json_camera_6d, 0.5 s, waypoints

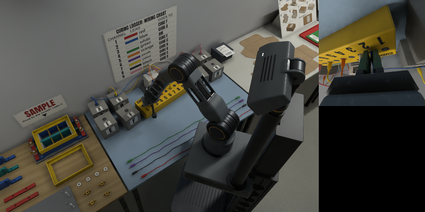R -64 -24 1499, -15 19 97, -91 36 -21, 11. Base. Camera 1242, -4 -62 -78
{"arm": {"position": [-0.064, -0.024, 1.499], "rotation": [0.389, 0.914, -0.117, -0.908, 0.360, -0.213], "gripper": 0.011}, "base": [0.000, 0.000, 0.000]}

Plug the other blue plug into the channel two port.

{"arm": {"position": [-0.064, -0.024, 1.499], "rotation": [0.389, 0.914, -0.118, -0.908, 0.360, -0.213], "gripper": 0.026}, "base": [0.000, 0.000, 0.000]}
